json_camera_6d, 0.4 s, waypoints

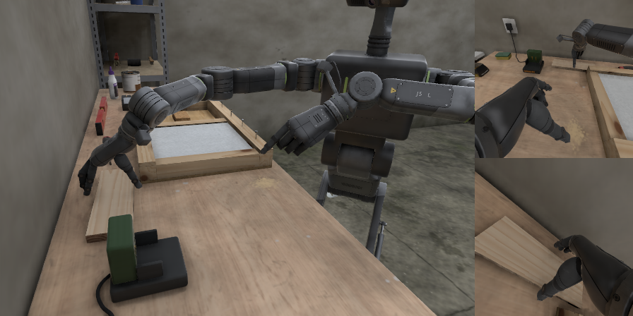R -304 71 747, -5 86 50, -96 9 -26, 96, tips 16 -12 123, 21 105 124, 4 106 125, -13 107 122, -28 104 102. L 105 -32 751, -47 52 71, 72 -24 65, 72, tips 15 12 123, 15 -105 124, 6 -44 74, -10 -40 67, -21 -39 60. Camera 426, 3 -91 -41
{"right": {"position": [-0.304, 0.071, 0.747], "rotation": [0.272, 0.495, -0.825, -0.961, 0.091, -0.262], "gripper": 0.096, "thumb": [0.016, -0.012, 0.123], "index": [0.021, 0.105, 0.124], "middle": [0.004, 0.106, 0.125], "ring": [-0.013, 0.107, 0.122], "little": [-0.028, 0.104, 0.102]}, "left": {"position": [0.105, -0.032, 0.751], "rotation": [-0.512, -0.818, 0.264, 0.721, -0.242, 0.649], "gripper": 0.072, "thumb": [0.015, 0.012, 0.123], "index": [0.015, -0.105, 0.124], "middle": [0.006, -0.044, 0.074], "ring": [-0.010, -0.040, 0.067], "little": [-0.021, -0.039, 0.060]}}

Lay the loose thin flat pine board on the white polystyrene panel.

{"right": {"position": [-0.307, 0.097, 0.760], "rotation": [0.272, 0.495, -0.825, -0.961, 0.091, -0.262], "gripper": 0.096, "thumb": [0.015, -0.012, 0.123], "index": [0.021, 0.105, 0.125], "middle": [0.004, 0.106, 0.125], "ring": [-0.013, 0.107, 0.122], "little": [-0.028, 0.104, 0.102]}, "left": {"position": [0.106, -0.032, 0.752], "rotation": [-0.511, -0.818, 0.265, 0.722, -0.241, 0.649], "gripper": 0.071, "thumb": [0.015, 0.012, 0.124], "index": [0.015, -0.105, 0.124], "middle": [0.006, -0.044, 0.074], "ring": [-0.010, -0.040, 0.067], "little": [-0.021, -0.040, 0.060]}}
